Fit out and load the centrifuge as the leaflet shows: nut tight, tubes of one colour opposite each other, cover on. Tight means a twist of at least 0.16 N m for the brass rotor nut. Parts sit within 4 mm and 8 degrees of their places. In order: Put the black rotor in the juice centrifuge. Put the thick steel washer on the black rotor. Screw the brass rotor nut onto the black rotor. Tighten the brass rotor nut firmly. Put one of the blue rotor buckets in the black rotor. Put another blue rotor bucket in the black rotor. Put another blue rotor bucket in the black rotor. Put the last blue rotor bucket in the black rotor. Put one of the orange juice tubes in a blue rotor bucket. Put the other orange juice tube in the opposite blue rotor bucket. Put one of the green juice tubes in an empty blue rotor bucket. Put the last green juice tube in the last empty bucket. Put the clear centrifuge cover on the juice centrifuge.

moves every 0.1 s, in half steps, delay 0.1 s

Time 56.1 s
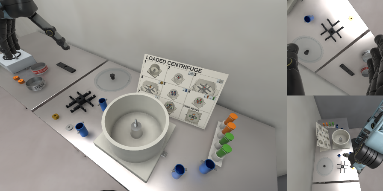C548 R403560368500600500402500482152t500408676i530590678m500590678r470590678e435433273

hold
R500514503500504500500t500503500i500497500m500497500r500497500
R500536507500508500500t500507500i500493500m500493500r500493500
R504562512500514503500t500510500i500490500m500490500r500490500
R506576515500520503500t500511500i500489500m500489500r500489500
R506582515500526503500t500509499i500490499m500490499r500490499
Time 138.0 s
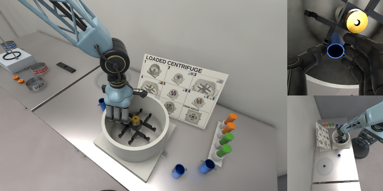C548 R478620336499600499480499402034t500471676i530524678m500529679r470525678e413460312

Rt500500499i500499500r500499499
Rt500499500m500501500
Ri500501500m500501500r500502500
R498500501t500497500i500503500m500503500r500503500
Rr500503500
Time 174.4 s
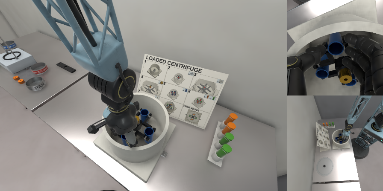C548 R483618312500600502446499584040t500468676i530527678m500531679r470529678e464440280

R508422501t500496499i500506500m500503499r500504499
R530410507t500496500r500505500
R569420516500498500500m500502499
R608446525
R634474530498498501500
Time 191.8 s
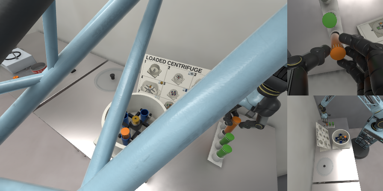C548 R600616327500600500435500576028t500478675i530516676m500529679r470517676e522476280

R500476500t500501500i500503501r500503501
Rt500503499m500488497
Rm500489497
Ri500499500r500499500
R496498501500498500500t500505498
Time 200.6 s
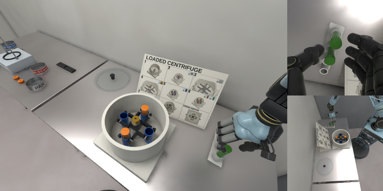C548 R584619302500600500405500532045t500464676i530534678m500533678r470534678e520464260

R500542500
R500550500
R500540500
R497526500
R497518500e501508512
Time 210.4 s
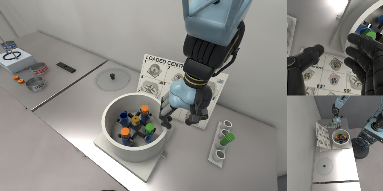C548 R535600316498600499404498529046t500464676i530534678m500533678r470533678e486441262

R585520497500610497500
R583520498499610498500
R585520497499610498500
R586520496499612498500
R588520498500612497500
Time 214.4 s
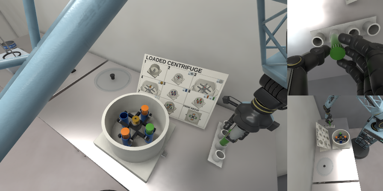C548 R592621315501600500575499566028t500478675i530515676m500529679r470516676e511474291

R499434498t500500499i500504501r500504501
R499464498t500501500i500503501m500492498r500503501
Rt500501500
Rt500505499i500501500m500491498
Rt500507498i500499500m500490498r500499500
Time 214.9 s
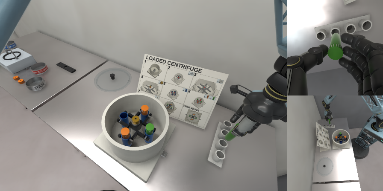C548 R592610315500600500576500565029t500474676i530520678m500526679r470520677e506467288

Rm500491498
R498486501
R494462502t500505499m500492498
R476432505t500504499i500501500r500501500
R449406508t500503499m500493498e435440486
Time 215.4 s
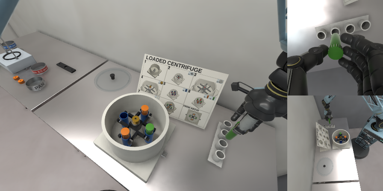C548 R591606315500600500575500566028t500474676i530519677m500526679r470519677e505466288

R419402512e415428483
R393414519500500503500t500502499i500501500r500501500e405428478
R377434521t500503499
R367450525t500504499m500492498
R363462526t500506498i500499500r500499500
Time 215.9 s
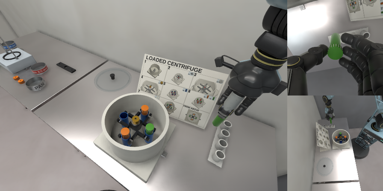C548 R567585319500600501576500566029t500473676i530520678m500526679r470521677e484449283

R360472526t500507498m500491498
R360478526
R360482526498500504500m500491497r500499500
R362486525m500492498
R362492525t500505499m500492497
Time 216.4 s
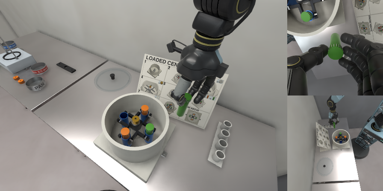C548 R532579326499600500576500565028t500474676i530519678m500526679r470519677e462437274

R360496526t500504499m500493498r500501500
R359498527500500503500i500501500
R361502527t500503499
R365508525500500503500
R377522521
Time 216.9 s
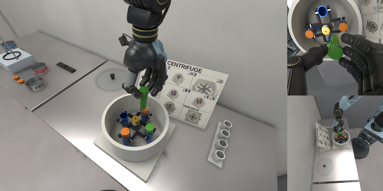C548 R497578333499600500576501565028t500474676i530520678m500526679r470520677e447431266

R400538519500500503500t500505499m500492498
R434548511i500499500r500499500
R468548506t500506498m500492497
R490538500
R500528500t500505499
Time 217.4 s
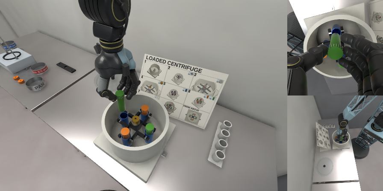C548 R479588336498600499576502565028t500474676i530519678m500526679r470520677e442432270

R500516500t500504499m500493498r500501500
R500506500
Ri500501500
hold
Rm500492498
R500502500t500505499
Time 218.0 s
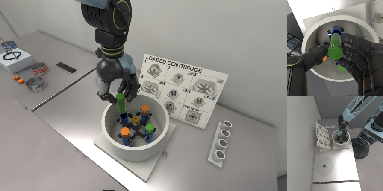C548 R479591336498600499576502565028t500474676i530520678m500526679r470520677e443433273

R502514499i500499500r500499500
R502526499502500499500
R502530499
R502526499
R500524500t500504499i500501500m500493498r500501500
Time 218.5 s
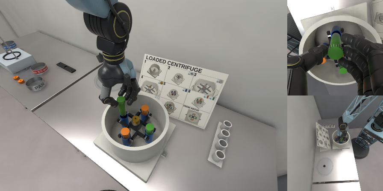C548 R479596336498600500576502565028t500474676i530519678m500526679r470519677e444434276

R500526500t500503499
R500532500m500494498
R500540500t500502499i500501500
R500550500t500503499m500493498
R500552500t500505498m500492498
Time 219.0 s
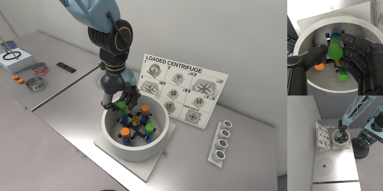C548 R479605336498600500576501565029t500473676i530520678m500526679r470520677e446438283

R499546498t500507498i500499500r500499500
R499536498i500498500m500492498
R499526498t500508498m500491498r500498500
R499520498t500507498
Rt500506499m500492498
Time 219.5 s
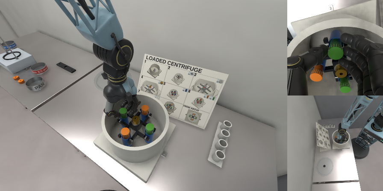C548 R479615336498600500576501565028t500475676i530519678m500526679r470519677e449443291

Rt500504499i500501500r500501500
R500500500t500502499m500493498r500502500
Rt500502499i500502500
Rt500502499m500494498r500502500
Rt500501499m500496499r500501500
Rt500501500i500499500m500499500r500499500
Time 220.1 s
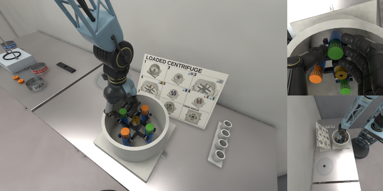C548 R479615336498600500576501565030t500473676i530520678m500526679r470520677e450443292

Rt500501500i500499500m500501500r500499500
Rt500499500i500501500m500501500r500501500
Rm500501500
Rt500498500i500502500m500501500r500502500
Rt500496500i500504500m500504500r500504500
Rt500493500i500509500m500506499r500508500
Rt500495499i500509500m500504499r500509500
hold
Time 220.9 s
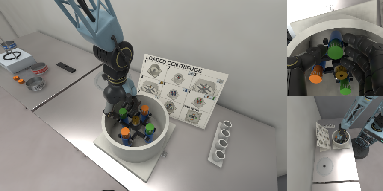C548 R479615336498600500576501565040t500468676i530526678m500531679r470526677e450443292

Rt500499500r500504501
Rm500499500
R500496500
R500480500i500501500
R498454501t500497500i500503500m500502500r500502500
R498420507t500496500i500505501m500504500r500504500
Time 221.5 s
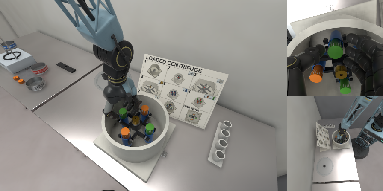C548 R479614336498600500576501565042t500466676i530531678m500532678r470532678e449443291

R494400522
R483404557500500497500
R470428591i500501500
R459470617500500497500
R456506629502500496500
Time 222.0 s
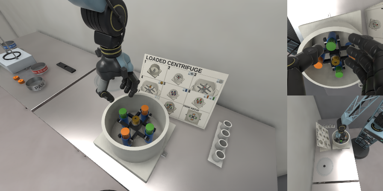C548 R476593346499600501576500565049t500463676i530535679m500535678r470536678e441436279

R455534632
R454548633504498495500
R456556629
R455562628505500496500
R457568624506500495500
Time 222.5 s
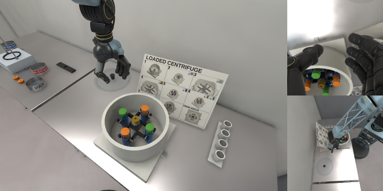C548 R465600379503600502575497566049t500463676i530536678m500535678r470536678e434448301

R458574622506500495500
R459576620506500495500
R459578620
R458578618505500496500
R460576614505500496500
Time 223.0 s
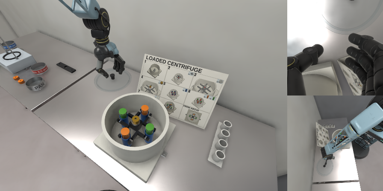C548 R455618409506600504575493565050t500463676i530536678m500535678r470536678e427471324

R461570606506500498500
R468560588
R479544565504500499500
R486530542
R494514522
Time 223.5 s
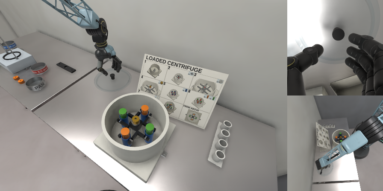C548 R446634433508600505575491565050t500463676i530536678m500535678r470536678e422495339

hold
hold
hold
R500520503
R502540506
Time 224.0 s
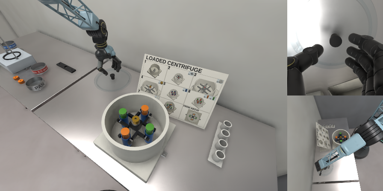C548 R445635436508599507575490565050t500463676i530536678m500535678r470536678e422497340

R502554506
R501550504
R500540500
R500530500
R498520501
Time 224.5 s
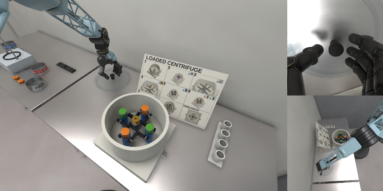C548 R446646437508599506575490565050t500463676i530536678m500535678r470536678e422505344

R500512500
R500506500
R500506500
hold
Rt500502500i500498500m500498500r500498500
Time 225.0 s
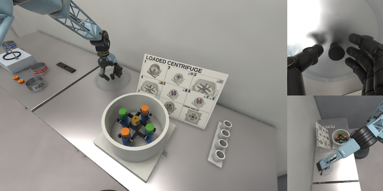C548 R446649437508599507575490565049t500463676i530536678m500535678r470536678e423507345

Rt500505500i500494500m500494500r500494500
Rt500508500i500491500m500491500r500491500
Rt500511500i500489500m500489500r500489500
Rt500512500i500488500m500488500r500488500
Rt500512501i500488500m500488500r500488500
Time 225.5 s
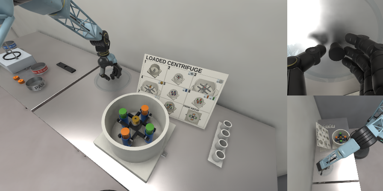C548 R445649437507600506575490565033t500470676i530526678m500526678r470526678e423507345

Rt500511500i500494499m500501499r500494499
Rt500505500i500495500r500495500
R499502498t500505498i500497499m500492498r500497499
R502494499t500513494i500492497m500483495r500492497
R503482500t500522489i500488495m500477493r500488495
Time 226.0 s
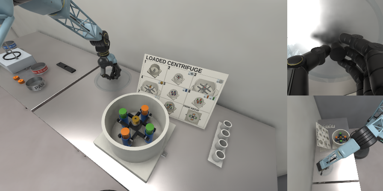C548 R445649437508600506575490565023t500479676i530516678m500526679r470516678e423507345

R500460500t500523488i500489495
R498444501t500522490i500492497m500477493r500492497
R498440501t500519491i500497499r500497499
R500454500t500518492m500475492
R502472499t500517493i500500501
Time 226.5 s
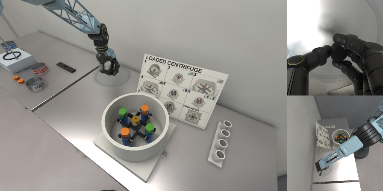C548 R445639437508599507575489565020t500483674i530504673m500526680r470504673e422501342

R502488499t500515494i500501501m500475492r500501501
Rt500514494
Rt500513495i500501501m500476493r500502501
Rt500512495i500502501m500480494r500502501
R500484497t500510496i500503501m500481494r500503501
R502460496t500510496i500503501m500482495
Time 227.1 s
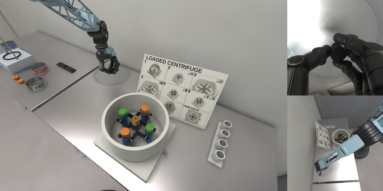C548 R446637437508599507575490565020t500482675i530505674m500526680r470506674e422499341

R507428485t500509497r500502501
R514398468502500499500i500502501m500480494r500502501
R524386445
R532386425t500509496m500482494
R539400407t500509496i500501500m500485495
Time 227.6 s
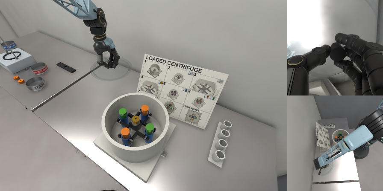C548 R448619431508599508575488565021t500481675i530508676m500525680r470509675e422484333

R542416395499500498500t500508496r500501500
R546430384t500508497i500501500m500483494
R550444379499500498500t500509496
R552454375t500511496i500499500m500482494r500499500
R552462375t500513495
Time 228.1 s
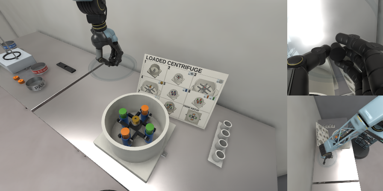C548 R459599405509599509575487565021t500480675i530509676m500524680r470510675e426458312

R552466372499500498500i500498500m500481494r500498500
R555470373
R554476371499500498500
R554480371t500512496
R554486371t500511496i500501500m500483495r500501500
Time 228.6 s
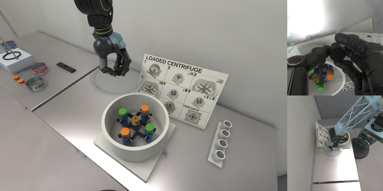C548 R472591373510599510575486565020t500481675i530508676m500524680r470508675e433441291

R554486368499500498500t500510497m500484495
R556490370t500509497
R555492373t500508497i500501500m500483494r500501500
R549500384
R542512402
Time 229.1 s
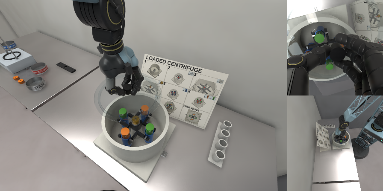C548 R486589341511599510575485565021t500480676i530508676m500525680r470509676e439432270

R529524431
R516534464t500510496m500483494
R505534489m500482494
R502526499
R500514500
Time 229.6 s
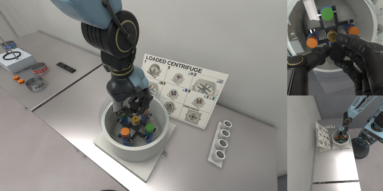C548 R492595325511599510575486565021t500480676i530509676m500524680r470509676e444431267

R500504500
hold
hold
hold
R500510503500500503500
R501520504496500505500
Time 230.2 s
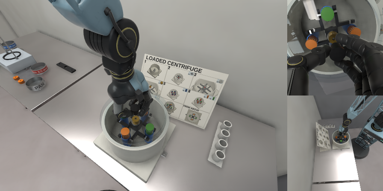C548 R492597325511599509575486565021t500480676i530509676m500524680r470509676e445432269

R501524504
R500516503
R499510498
R500508497
R502510499
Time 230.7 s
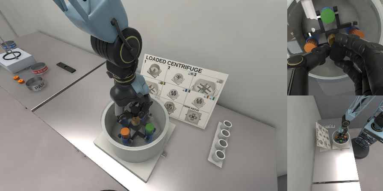C548 R492602326509599508575488565021t500480676i530509676m500524680r470509676e447434275

R500510500
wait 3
Rt500511496i500499500m500481494r500499500
hold
R500500500t500505498m500490497
Rt500499500i500501500m500499500r500501500
Rm500501500
Rt500499500i500502500r500502500
Rt500499500i500502500m500501500r500502500
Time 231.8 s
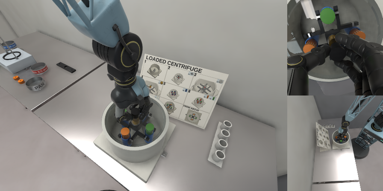C548 R492604326509599508575488565024t500479675i530509676m500526680r470509676e448435277

Rt500498500i500502500r500502500
Rt500494500i500506500m500504499r500506500
Rt500489500i500514501m500507498r500514501
Rt500484500i500518502m500508498r500517502
Rt500480500i500518502m500508499r500518502
Rt500478500i500516502m500508500r500516502
